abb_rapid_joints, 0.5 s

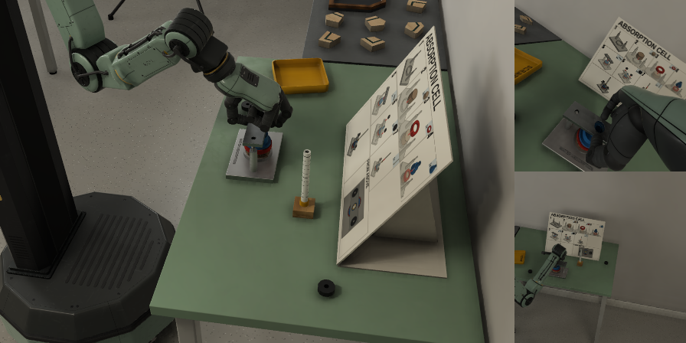R joints 28 14 113 22 -97 -21, 575 -159 85, -3 9 -100, 100 5 -2, 20, tips 24 29 130, 23 82 130, 8 54 76, -14 51 67. Torso joints 630. Camera 762 -1165 851, -14 74 -66, 98 18 -1
MoveAbsJ [28.4,14.1,112.9,21.7,-96.8,-21.3], vmax, fine, tool0;
g_MoveTo 20.0;
Set_thumb [23.8,29.0,129.6];
Set_index [23.4,81.9,130.5];
Set_middle [7.9,54.4,76.1];
Set_ring [-13.6,51.2,67.1];
Set_torso [630.0];

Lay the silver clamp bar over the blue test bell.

MoveAbsJ [28.5,13.9,112.8,21.8,-96.6,-21.5], vmax, fine, tool0;
g_MoveTo 4.7;
Set_thumb [24.1,51.0,119.6];
Set_index [26.8,61.5,120.8];
Set_middle [7.9,53.5,76.6];
Set_ring [-13.6,51.3,67.0];
